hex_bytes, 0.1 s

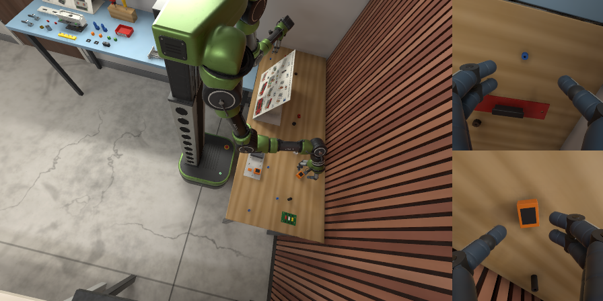R 569 1001 317, 0 100 0, -60 0 80, 50, tips 0 -34 145, 12 33 147, -12 33 146. L 478 966 1294, 0 100 0, 10 0 99, 72, tips 0 45 145, 12 -44 147, -12 -44 147. Base. Camera 1069, 10 91 40, 99 -11 0

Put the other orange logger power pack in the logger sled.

8118008748008008009B08008008008008008008008008008008008008008008006F7800800800800800800800800800800800800
